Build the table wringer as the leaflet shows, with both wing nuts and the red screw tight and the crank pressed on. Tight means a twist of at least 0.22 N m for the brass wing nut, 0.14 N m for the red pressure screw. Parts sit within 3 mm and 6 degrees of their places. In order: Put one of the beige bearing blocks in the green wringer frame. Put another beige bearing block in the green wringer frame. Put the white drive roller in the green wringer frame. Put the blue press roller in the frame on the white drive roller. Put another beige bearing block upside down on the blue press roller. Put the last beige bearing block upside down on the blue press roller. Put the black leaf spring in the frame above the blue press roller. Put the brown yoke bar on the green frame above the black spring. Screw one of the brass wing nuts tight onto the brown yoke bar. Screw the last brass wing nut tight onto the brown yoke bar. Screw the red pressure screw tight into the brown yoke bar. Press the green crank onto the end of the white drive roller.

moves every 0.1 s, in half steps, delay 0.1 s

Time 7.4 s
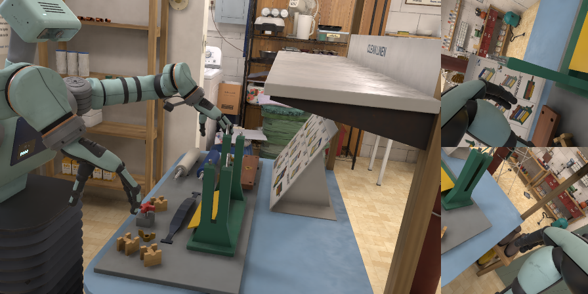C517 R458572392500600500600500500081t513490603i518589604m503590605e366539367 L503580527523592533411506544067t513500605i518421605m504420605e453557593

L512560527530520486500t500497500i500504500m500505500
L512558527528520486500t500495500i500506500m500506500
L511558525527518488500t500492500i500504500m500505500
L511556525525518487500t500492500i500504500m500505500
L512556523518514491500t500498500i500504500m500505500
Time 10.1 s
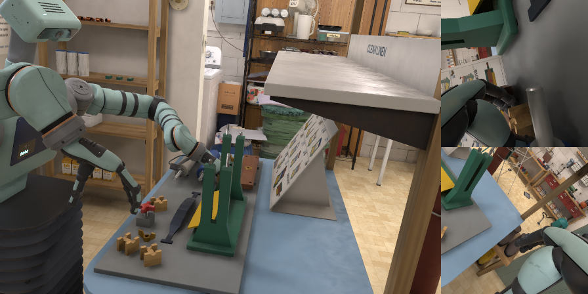C517 R458572392500600500600500500081t513490603i518589604m503590605e366539367 L512618541548569554425500566040t513487605i518434606m504434606e446578601

Lt500497500i500503500m500503500
Lt500494500i500505500m500506500
Li500505500
Lt500495500i500506500m500506500
Lt500500499i500506500m500501500
Lt500495499i500503499m500502499
Lt501487497i500506498m500503498
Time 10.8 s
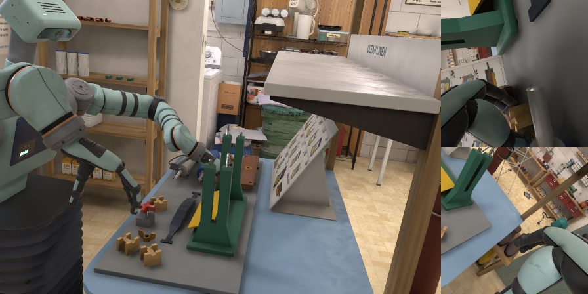C517 R458572392500600500600500500081t513490603i518589604m503590605e366539367 L512618541548569554425500566030t513483605i518440606m504440606e446578601

Lt502480495i500509497m500506498
L497494501t502480495i499511497
L497480501i499512497m500507498
L500466500t501481495
L500458500
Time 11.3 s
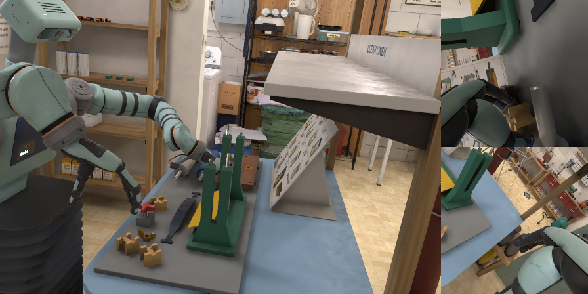C517 R458572392500600500600500500081t513490603i518589604m503590605e366539367 L512616542549569554425500566028t513481604i517441605m504440605e446577601

L497460501
L497474501
hold
hold
hold
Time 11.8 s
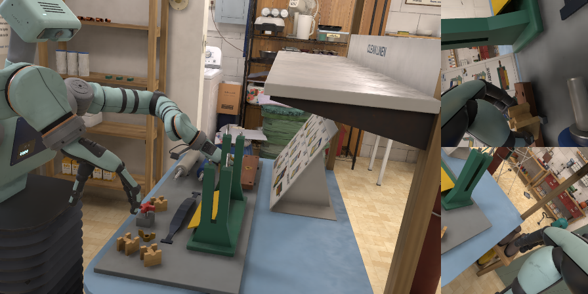C517 R458572392500600500600500500081t513490603i518589604m503590605e366539367 L512609541549569554425500566028t513481604i517441605m503441605e446574602

R498502518496490499500t500502501i500499501m500499500 L492468491500510500500
R498508537490478497500t500510503i500494502m500496501 L484436478500522500500
R497510547489470496500t500504501i500496501m500495500 L480416470500530500500
R495512553489466496500t500509502i500493502m500495500 L479406466500534500500
R497516556487466496500t500500499i500501499m500500499 L478402465500536500500
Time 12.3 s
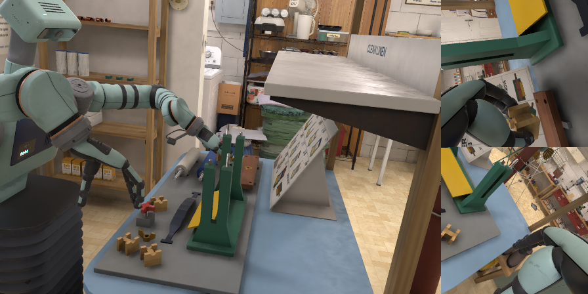C517 R458574401503600493598499518076t513496605i518583606m503586606e368540367 L510595536557568545438500579028t513481604i517441605m503441605e446568603

R499516556487466496500t500503499i500501499m500496500 L476402465499536502500
R499516556489464494500t500501499i500502499m500495500 L476402465499536502500
R499516556490464493500t500503500i500499499 L478402464500536500500
R499518556490466491500t500503500i500499499m500499500 L481406462498536499500
R498518558493466489500t500512501m500497500 L486414464498536499500
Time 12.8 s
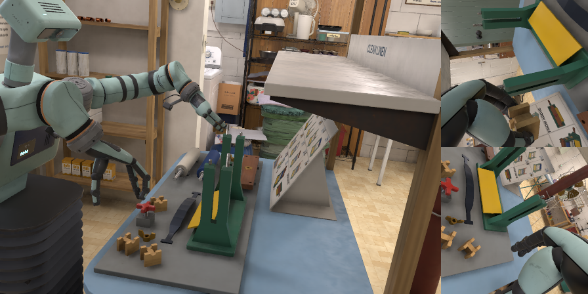C517 R459579416513598483587497550067t513500605i517578607m504580605e376544366 L504569525569569523468499595028t513481604i517441605m503441605e444555604

R497516556494466487500t500501500i500508498m500498500 L499430464500538500500
R497516556496466486500t500501500i500504498m500495500 L511450459500538500500
R497518556497464484500i500499498 L522472457498536499500
R497518554497464484500t500501499m500496500 L533490456498534499500
R497516554496466486500i500497498 L538506462500528500500
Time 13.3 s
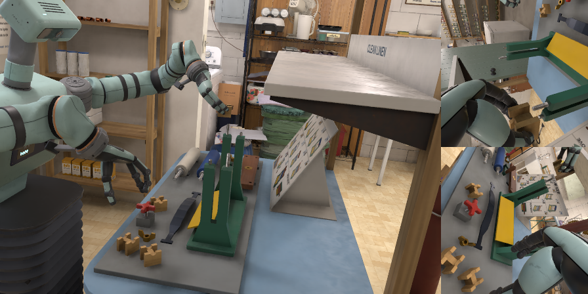C517 R460585430529594484567492573061t513504605i517578607m504576605e383550366 L506555514573569500500500600028t513481604i517441605m503441605e449552598

R497514554497466484500t500505500i500504500m500497500 L535514469500522500500
R497516554497466484500t501518499i500495501m500493499 L520508483498514499500
R498518552496466486500t500501500i500498499m500498500 L503500497499504497500
R499516554497466484500i500496499
R499516554497466484500t499493500i501501499
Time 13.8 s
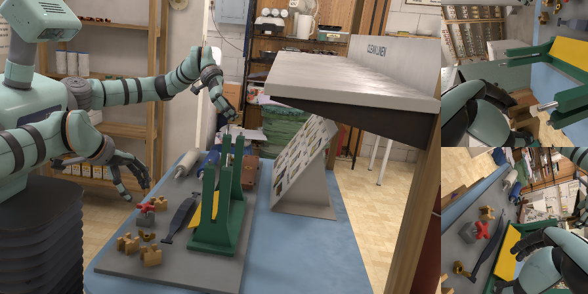C517 R461590447547588494535487593046t513513604i517573606m504570605e392559367 L513558507571569487518500598028t513481604i517441605m503441605e454556591

R498518552498466487500
R498516552498466487500t500501500i500498500m500498500
R498514552497466484500t500503500i500499500m500499500
R496514551497466484500t500509500i500495500m500497500
R495514553497466484500t500501500m500498500
